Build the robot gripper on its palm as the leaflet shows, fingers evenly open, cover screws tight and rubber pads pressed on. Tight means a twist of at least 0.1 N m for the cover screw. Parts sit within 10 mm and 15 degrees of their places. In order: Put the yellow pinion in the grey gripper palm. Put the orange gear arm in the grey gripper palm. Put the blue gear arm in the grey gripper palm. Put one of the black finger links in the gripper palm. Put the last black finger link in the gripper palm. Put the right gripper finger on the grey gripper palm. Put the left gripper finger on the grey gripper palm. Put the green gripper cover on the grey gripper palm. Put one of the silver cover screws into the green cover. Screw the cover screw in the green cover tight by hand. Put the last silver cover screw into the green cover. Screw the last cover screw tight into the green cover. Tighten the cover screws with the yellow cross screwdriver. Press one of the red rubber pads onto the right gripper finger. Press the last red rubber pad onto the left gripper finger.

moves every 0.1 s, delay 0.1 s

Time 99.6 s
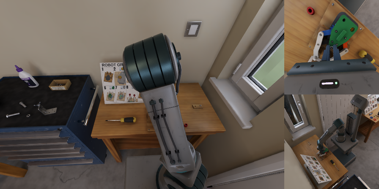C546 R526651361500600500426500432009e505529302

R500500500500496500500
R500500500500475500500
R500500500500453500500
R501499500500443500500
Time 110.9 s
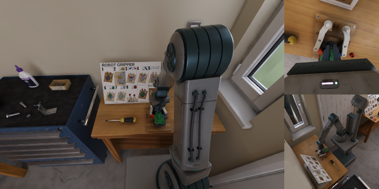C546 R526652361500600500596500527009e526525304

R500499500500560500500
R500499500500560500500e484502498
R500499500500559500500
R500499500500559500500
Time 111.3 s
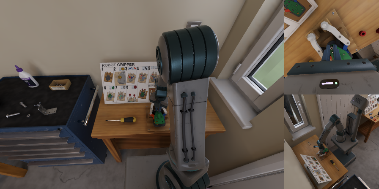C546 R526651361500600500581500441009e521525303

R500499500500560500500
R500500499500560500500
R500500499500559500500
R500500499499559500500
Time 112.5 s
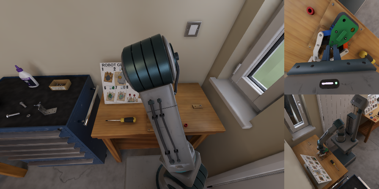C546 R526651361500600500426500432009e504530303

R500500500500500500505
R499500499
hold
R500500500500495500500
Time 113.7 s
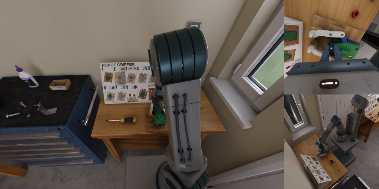C546 R526651361500600500553500415014e517526303

R500499501500441500500
R500499501501441500500
R500500500500440500500
R500500499500440500500
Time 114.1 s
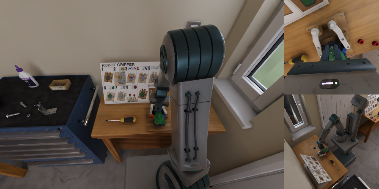C546 R525651361500600500599500488014e523525303

R500500500500441500500
R500500500500441500500
R500500500500441500500
R500500500500441500500
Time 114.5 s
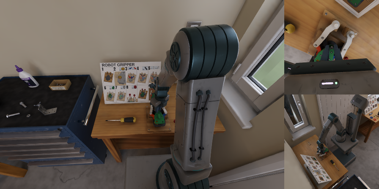C546 R525651361500600500571500570014e528524304

R501500500500440500500
R500500500500440500500
R500500500500441500500e507500500
R500500500500441500500
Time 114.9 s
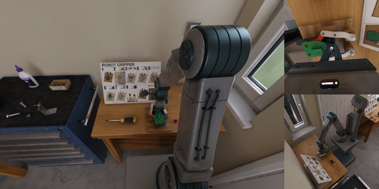C546 R525651361500600500489500599014e533524304

R500500500500440500500
R501500500500440500500
R501500500500441500500
R500500500500445500500
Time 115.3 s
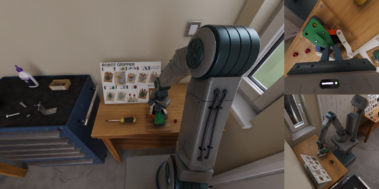C546 R526651361500600500416500554014e537524305

R500500500500465500500
hold
hold
hold
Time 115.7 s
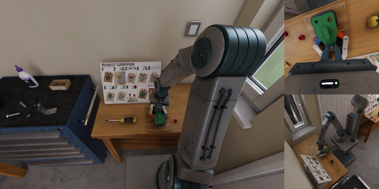C546 R526651361500600500401500514014e540525305

R500499500500500500486
hold
hold
hold
R500500500500504500500
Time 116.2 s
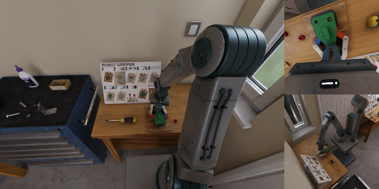C546 R526651361500600500401500514009e540525305

R500500500500525500500
R500500500500548500500
R500500500500558500500
R500500500500559500500
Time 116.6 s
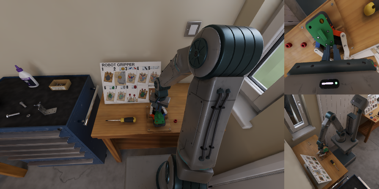C546 R526651361500600500413500549009e538525305

R500500500500559500500
R500499500500559500500
R500499500500560500500
R500499500500560500500e486500498
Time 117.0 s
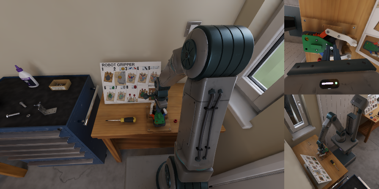C546 R526651361500600500484500599009e534524304

R500499500500559500500
R500499500500559500500
R500499500500560500500
R500499500500560500500
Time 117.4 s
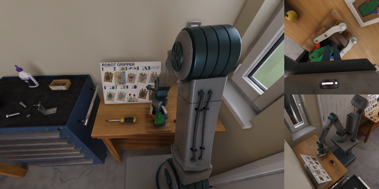C546 R526651361500600500567500574009e529524304

R500499500500559500500
R500499500500559500500
R500500500500559500500
R500500500500560500500
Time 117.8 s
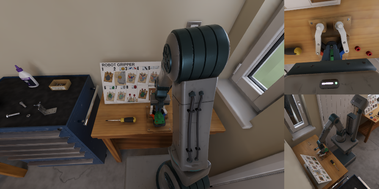C546 R526651361500600500600500494009e524525303

R500500500500560500500e484502499
R500500500500559500500
R500500500500559500500
R500500500500560500500
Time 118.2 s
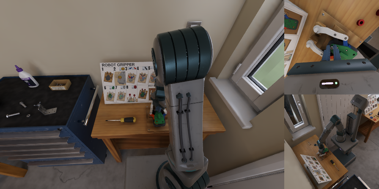C546 R526651361500600500557500418009e518526303

R500500500500560500500
R500500500500559500500
R500500499500559500500e478507499
R500500499499555500500
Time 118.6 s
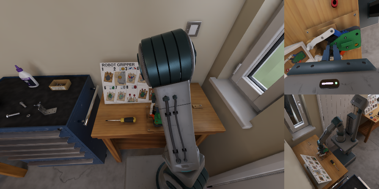C546 R526651361500600500471500404009e511527303

R500500499499534500500
R500500499500512500500
hold
hold
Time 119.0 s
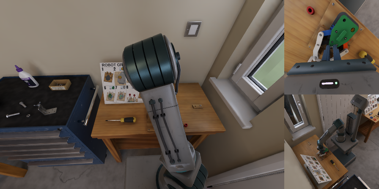C546 R526651361500600500427500432009e505529302

R500500499500500500510
R500500499499500500505
hold
hold
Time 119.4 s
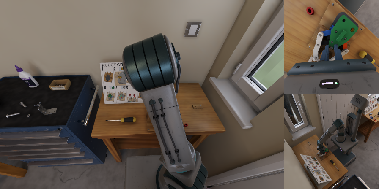C546 R526651361500600500426500432014e505529302

R500500501500496500500
R500500500501475500500
R500500500501452500500
R501500500500442500500
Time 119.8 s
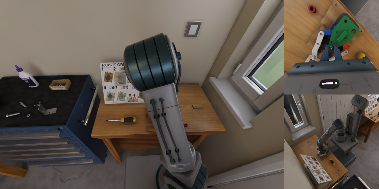C546 R526651361500600500438500422014e507529302

R501500500500441500500
R500499500500441500500
R501499500500440500500
R500500501500440501500
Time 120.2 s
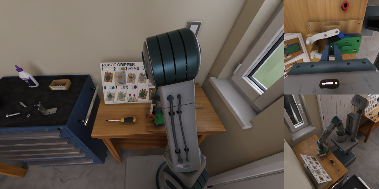C546 R526651360501600500521500402014e515526303

R500500500500441501500
R500499500501441500500
R500499500501441500500
R500500500500441500500
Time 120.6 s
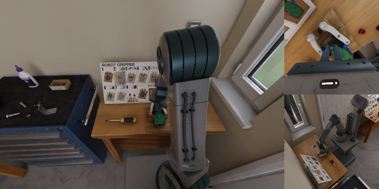C546 R526651361500600500590500456014e522525303

R500500500500440500500
R500500500500440500500
R500500500500441500500
R500500500500441500500
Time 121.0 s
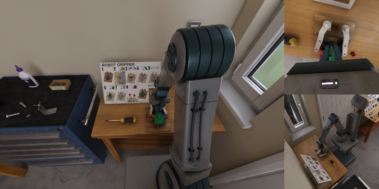C546 R526651361500600500590500543014e527524304

R500500500500440500500
R501500500500440500500
R501500500500441500500
R500500500500441500500e506500500
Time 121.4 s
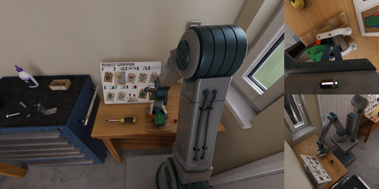C546 R526651361500600500523500597014e532524304

R500500500500441500500
R499500500500440500500
R501500500500440500500
R501500500500441500500
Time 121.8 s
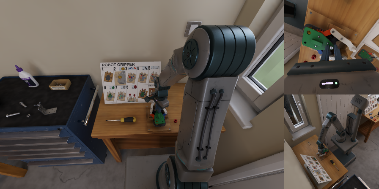C546 R526651361500600500438500579014e536524304

R500500500500445500500
R500500500500465500500
hold
hold
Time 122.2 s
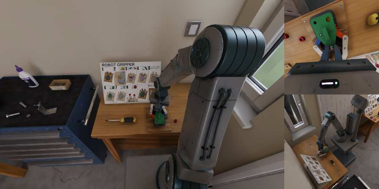C546 R526651361500600500401500516014e540525305

hold
R500500500500500500486
hold
hold
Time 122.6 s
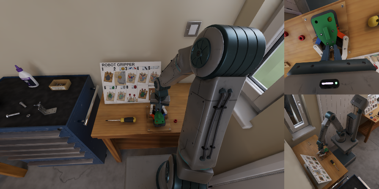C546 R526651361500600500401500514010e540525305

hold
R500500500500514500500
R500500500500538500500
R500500500501554500500
